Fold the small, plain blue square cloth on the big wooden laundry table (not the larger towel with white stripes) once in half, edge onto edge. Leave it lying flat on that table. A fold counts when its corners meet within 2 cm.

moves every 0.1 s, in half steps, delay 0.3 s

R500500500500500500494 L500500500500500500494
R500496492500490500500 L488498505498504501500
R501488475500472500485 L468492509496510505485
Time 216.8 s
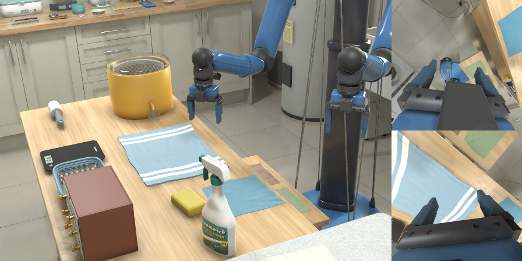C525 R499697685500600500592500462094e555660738 L605680612500600500408500538094e649646674

R502480461502456501500 L447488515493514508500
R503476449502444501490 L432486519491518510482
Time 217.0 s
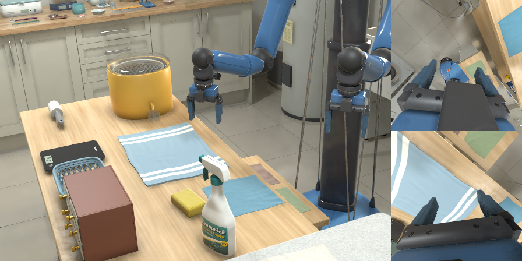C525 R499697685500600500593500463094e555660738 L605680612500600500408500538094e649646674

R504474445499438502500 L427486521489522509500
R503472442499436502491 L424484523488522511490
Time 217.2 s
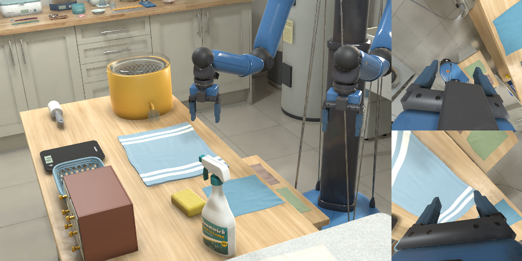C525 R499696682500600500597500476079e554659736 L600679613497600498410499543080e648646675

R503468442502436501500 L424482523490522512500
R503466442502436501490 L424482523490522512491
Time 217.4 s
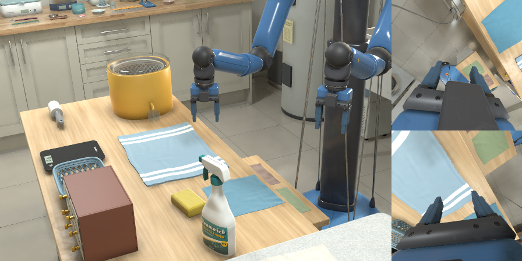C525 R499693675499600501600501499069e552657732 L592678615494600494413497550069e645646676

R503466442499436502500 L424480523490522512500
R503466442499436502490 L424480523490522512490
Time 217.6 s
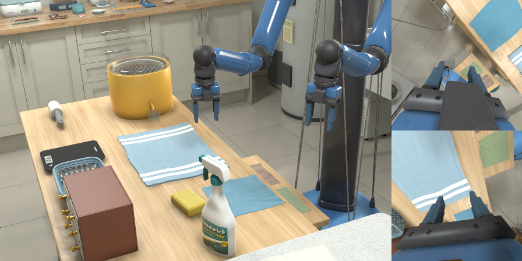C525 R500690669499600501597501523060e551655728 L584676618489599491418496557059e642645678

R503466442501436502500 L424480523488522511500
R503464442502436501491 L424478523488522511491
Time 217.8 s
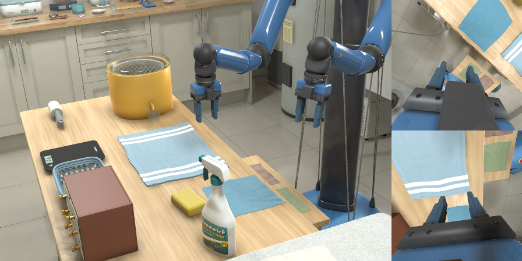C525 R500686662498600501589501547050e549651723 L575674620484598488423495564050e639644679

R503462442500436500500 L423478525490522512500
R503460442499436502495 L423478525490522512495
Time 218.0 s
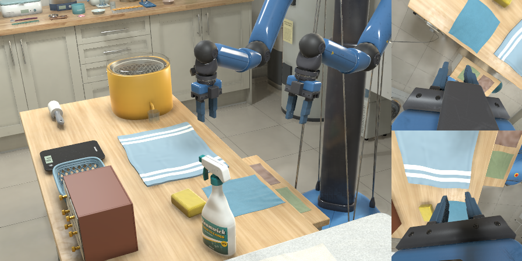C525 R500682656497600501574502567040e548648718 L567672623479597486429495570040e636643681

R503460442499436502500 L424476523490522514500
R503460442500436500500 L426476523490522514500
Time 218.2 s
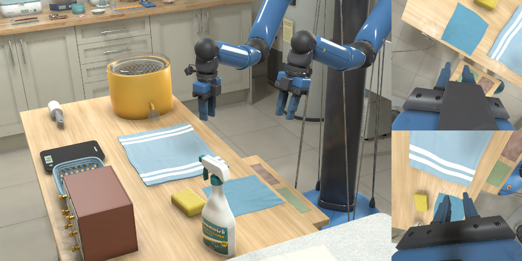C525 R501679650497600501556501583031e547643713 L558670625474595484436495576031e633641682

R506458441502434501500 L425474525488522511500
R504456440501436502500 L423474525488522511500
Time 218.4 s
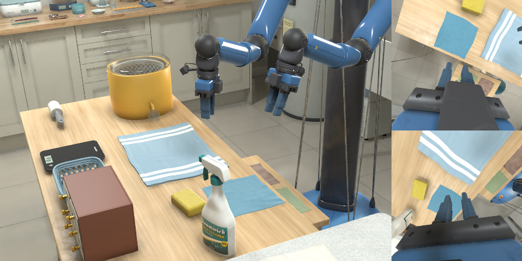C525 R501674643496600500533501594026e546639708 L549667628468593483443496582026e629639683

R503460449499442502500 L431476521490518512500
R502466459500452500500 L446480519493516508500
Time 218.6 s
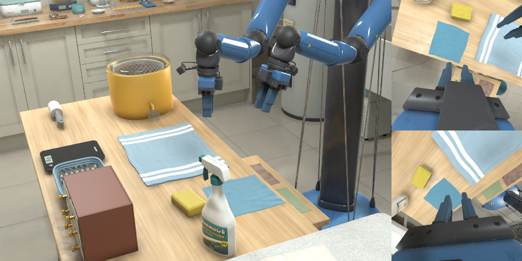C525 R501670637496600500509501600026e545633704 L541665630462591482450497587026e626637684

R502478473500470500500 L467488513496510505500
L486494504
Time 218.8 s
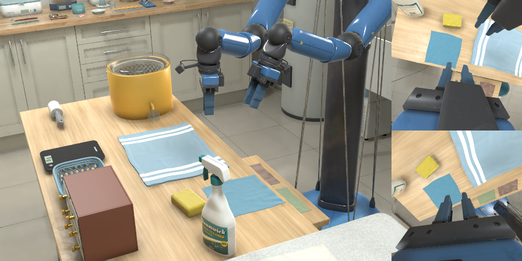C525 R502665630496600499485500599026e544626698 L532662633457589481457499590026e623634685

R502498499 L499498502499502502500
L502498501
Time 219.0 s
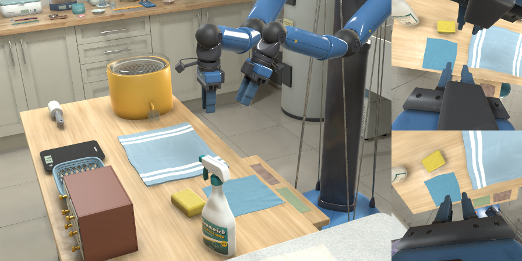C525 R502662626496600499469500595026e543621695 L527660635454587482462500593026e620631685

hold
hold
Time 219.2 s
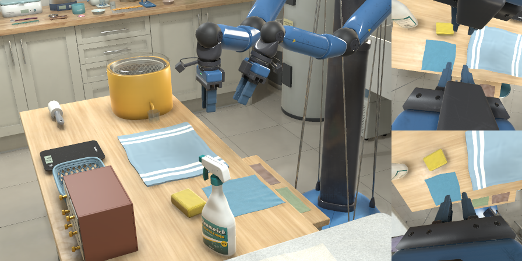C525 R502662625496600499467500594026e543619694 L526660635454587482463500593026e619630685

hold
R499506502 L500506500
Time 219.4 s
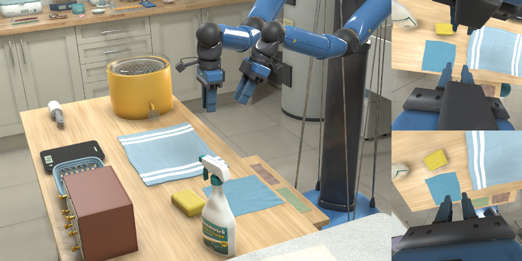C525 R502661625496600499467500594026e543619694 L526660635453586482464500593026e620631685

R500514500e500518500 L500514500e500514500
R500524500e500530500 L502524501e498528499
R500534500e500538500 L500534500e500538500
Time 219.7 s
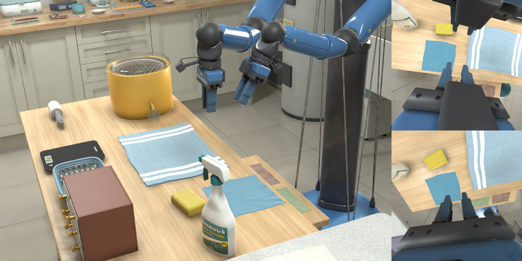C525 R502661625496600499467500594026e543619694 L526660635453586482463500593026e620631685

R498542499e500542500 L500542500e499540502
R500550500e501546502 L500550500e501544502
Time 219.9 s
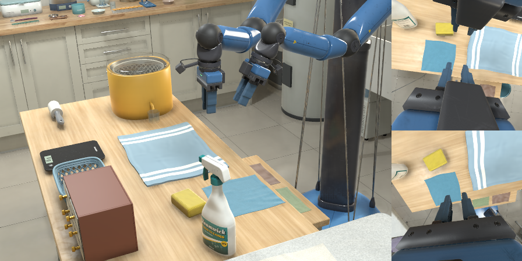C525 R502663625496600499467500594026e543621694 L526662635453586482463500593026e620632685

R500550500e501546502 L500550500e501544502
R502546501e502544501 L502546501e499544502
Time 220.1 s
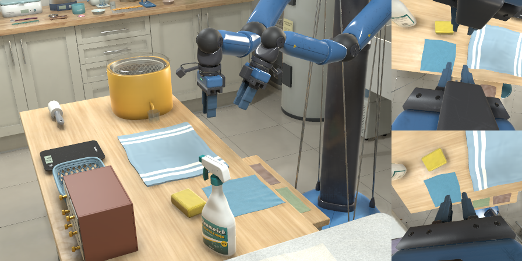C525 R502667625496600499467500594026e543625694 L526665635453586482463500593026e620636685

R502540501e502544501 L502542501e499542502
R500538500e500542500 L500540500e500540500
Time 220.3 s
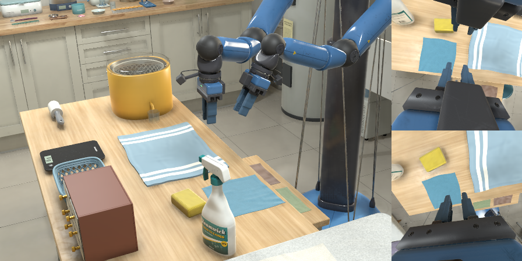C525 R502673625496600499467500594026e543630694 L526671635453586482463500593026e620641685

R500540500e500542500 L500540500e499540502
R500542500e500544500 L499540502e499540502
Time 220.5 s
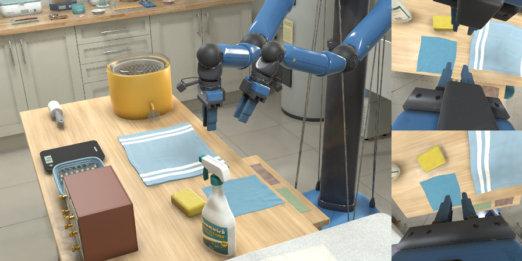C525 R502678625496600499467500594026e544635694 L526677635453586482463500593026e620646685

R500542500e502544501 L499542502e499542502
R500542500e500544500 L500542500e500542500
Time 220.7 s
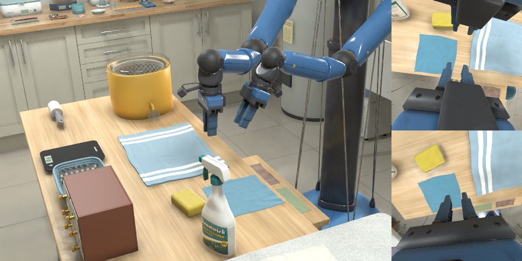C525 R502683625496600499467500594026e544639694 L526681635453586482463500593026e620651685

R500542500e500544500 L502542501e500542500
R500540500e502544501 L502540501e500542500
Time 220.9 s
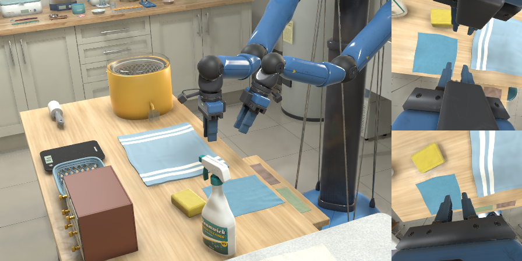C525 R502688625496600499467500594026e544644694 L526686635453586482463500593026e620655685

R500540500e500544500 L500542500e500542500
R499542502e502546501 L500542500e500542500
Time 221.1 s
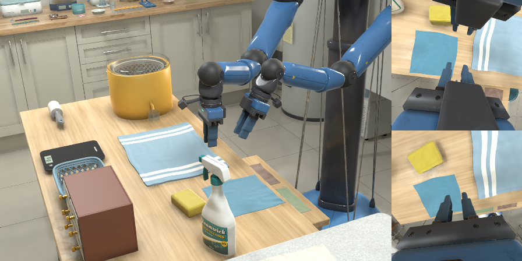C525 R502693625496600499467500594026e544649694 L526691635453586482463500593026e620660685

R501544502e501546502 L500542500e500542500
R502540501e502542501 L502540501e500540500
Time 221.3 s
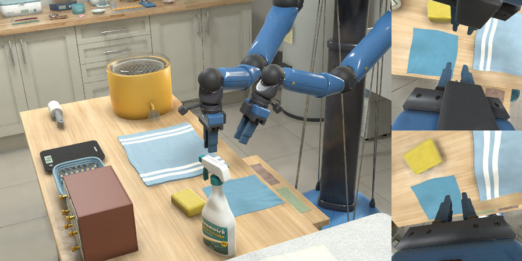C525 R502697625496600499467500594026e543654694 L526696635453586482463500593026e620665685

R500536500e500540500 L502538501e500540500
R500538500e500542500 L500538500e500540500
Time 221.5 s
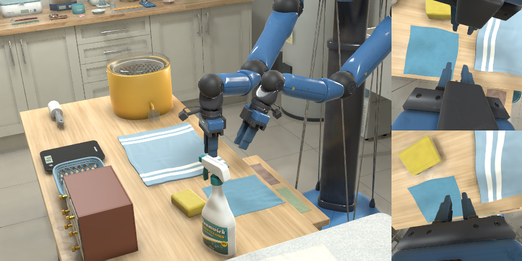C525 R502702625496600499467500594026e543659694 L526700635453586482463500593026e620670685

R500540500e500544500 L500540500e498542499
R500536500e500542500 L500536500e498542499
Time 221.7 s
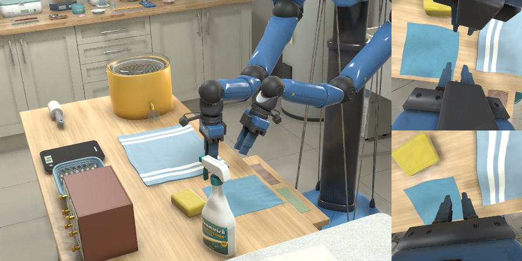C525 R502707625496600499467500594026e544663694 L526705635453586482463500593026e620675685

R500528500e500538500 L500528500e498536499
R500518500e500524500 L499518502e498524499
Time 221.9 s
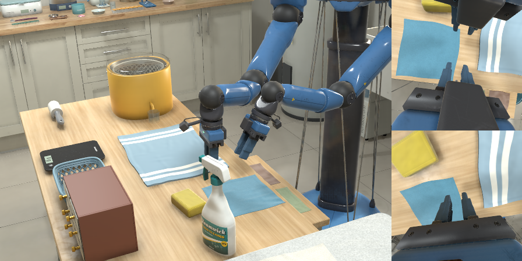C525 R502711625496600499467500594026e543668694 L526710635453586482463500593026e620679685

hold
hold
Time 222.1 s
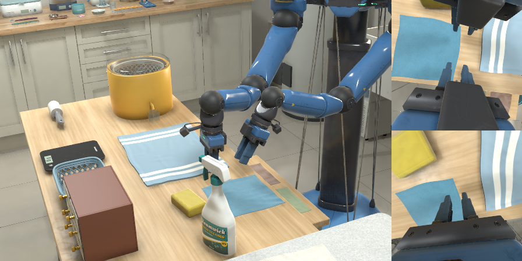C525 R502715625496600499467500594026e543673694 L526714635453586482463500593026e620684685

L502500501
hold
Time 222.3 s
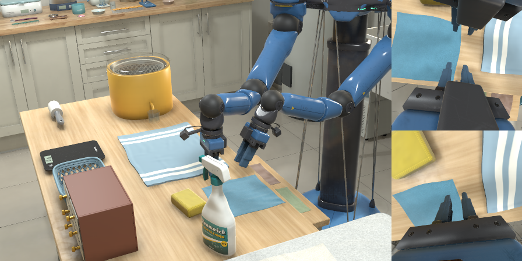C525 R502718625496600499467500594026e543676694 L526716635453586482463500593026e620687685

hold
R501520498500498500500 L492520498
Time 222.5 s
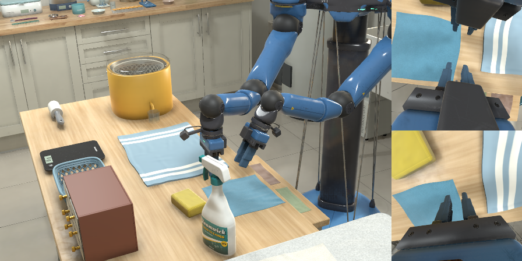C525 R502717625496600499467500594026e543675694 L526716635453586482463500593026e620687685

R503538497 L487538494
R504546495499496502500 L485546493
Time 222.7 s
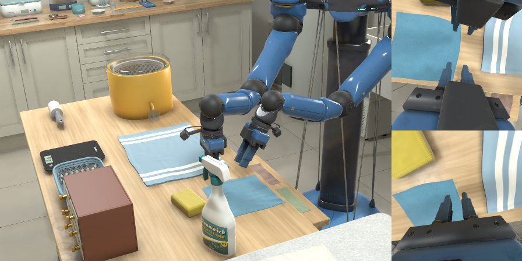C525 R502718625496600499467500594026e543675694 L526716635453586482463500593026e620687685

R502546494 L489544495
R501538498 L494536498
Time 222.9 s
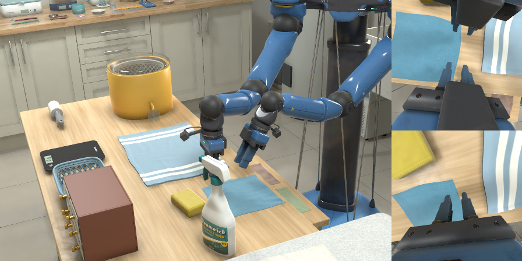C525 R502719625496600499466500594026e543676694 L526718634453586482463500593026e619687685

R500524500500498500500 L498524501
R499512502 L498512501
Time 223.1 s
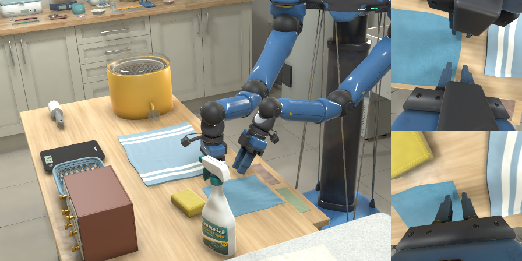C525 R502725625495600499465500594026e544677694 L524723634453587482463500593026e619686685

L500510500500498500500
R500510500500500500500 L500510500
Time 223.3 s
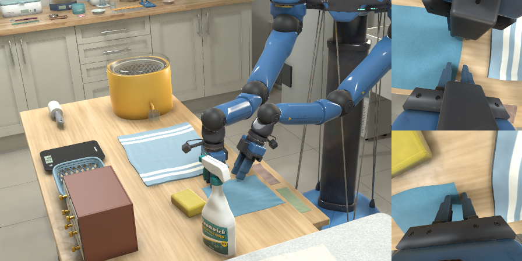C525 R503729624495600499465500594026e544677695 L523727633453587482463500593026e619686685

R500510500500500500494 L500510500501500498493
hold
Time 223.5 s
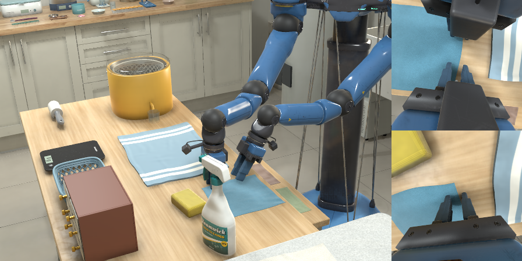C525 R503729624495600498464500593026e544677695 L523728633453586481463500593026e619686685

R499510502
hold
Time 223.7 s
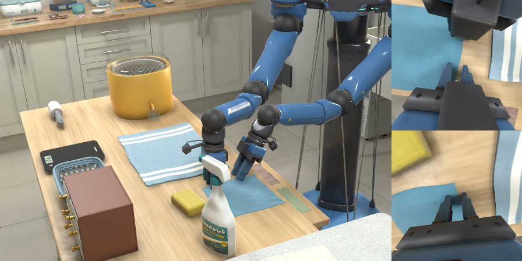C525 R503729624495600498464500593025e544677695 L523728633453586481463500593026e619686685

R499510502502500499497 L499510502
R499510502502500499491 L499510502502500499494
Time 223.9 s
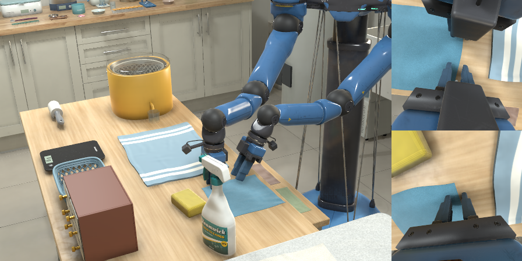C525 R503729624495600497464501593026e544678695 L523728633453586480463501593026e619686685

hold
hold
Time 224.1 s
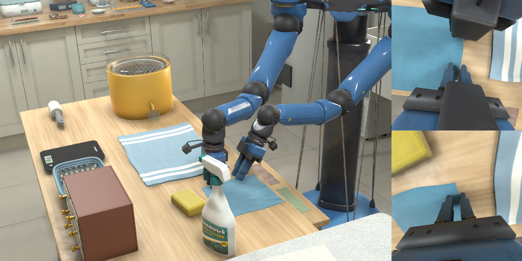C525 R503729624495600497464501593020e544678695 L523728633453586480463501593019e619686685

R499510504502500501496 L499510502502500499493
L499510502502500499493
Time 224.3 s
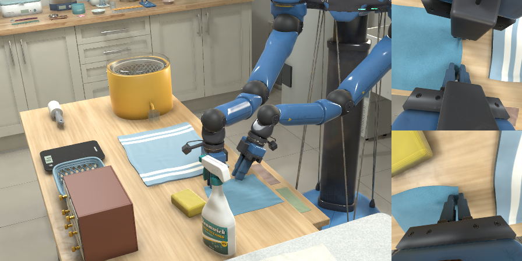C525 R503729624496600497464501593011e544677695 L523728633453586481463501593014e619686685

R498510501502500501503 L499510502501500498503
R498510501502500501495 L499510502500500500495
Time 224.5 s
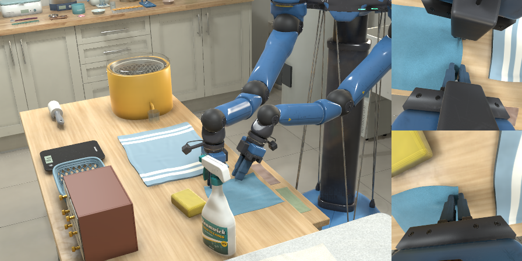C525 R503729624496600497464501593011e544677695 L523728633453586481463500593014e619686685

hold
hold
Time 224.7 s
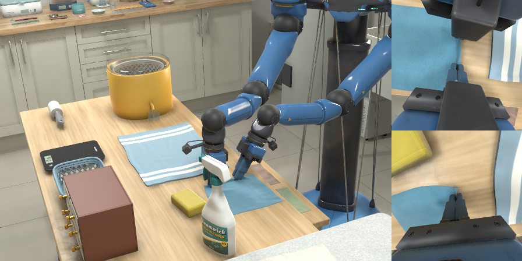C525 R503729624495600497464501593005e544678695 L523728633453586481463500593005e619686685

hold
R498510501
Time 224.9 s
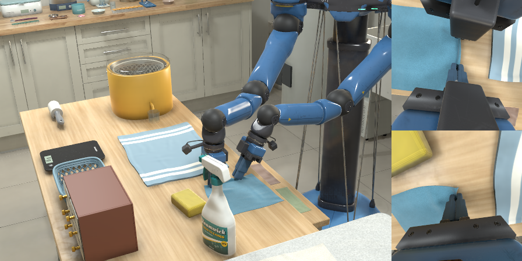C525 R503729624495600497464501593005e544677695 L523728633452586481463500593007e619686685

hold
hold
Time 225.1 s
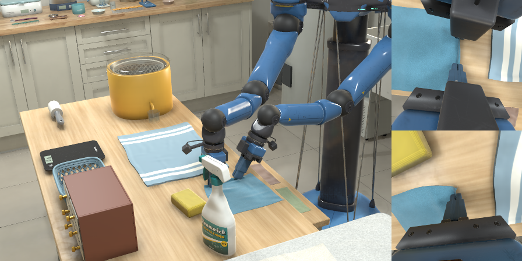C525 R503729624495600497464501593002e544677695 L523728633452586480463500593002e619686685

hold
R501490496 L504490495502500499500
R504470489499500504500 L506470487
R510448474493500508500 L513448472503500503500
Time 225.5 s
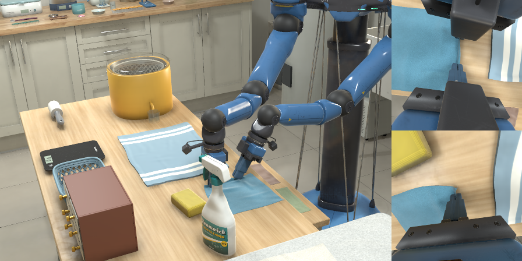C525 R503729624495600498464501593002e544677695 L523728633452586481463500593002e619686685

R520438462490500512500 L521438458506500508500
R527444447487498515500 L530448444507500512500
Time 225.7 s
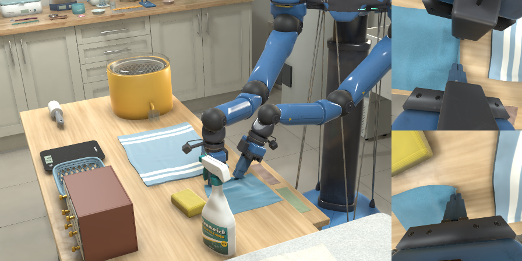C525 R503728623495600498464500593002e544677695 L523726633453586481463500593002e619686685

R529460438485498516500 L533464435507500512500
R531478434482498518500 L532480428509498513500
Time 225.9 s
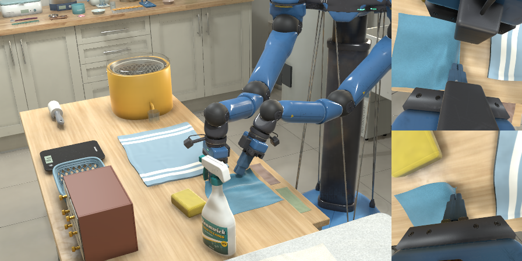C525 R504722620491599495464502593002e546677694 L525720629451585482463498593002e619685683

R529494432481498519500 L533492426508498515500
R529510433482498518500 L534508429508500515500
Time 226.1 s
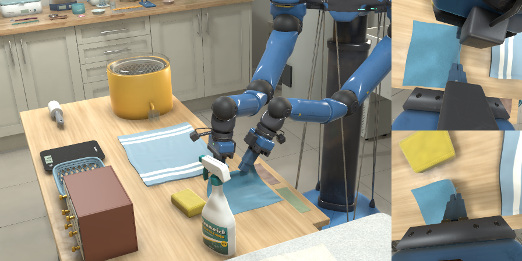C525 R508716614486598489463505593002e548675691 L528715622447583484463494593002e621684679

R530518436482498518500 L533520433507500512500
R528530442485498516500 L529532440507498512500
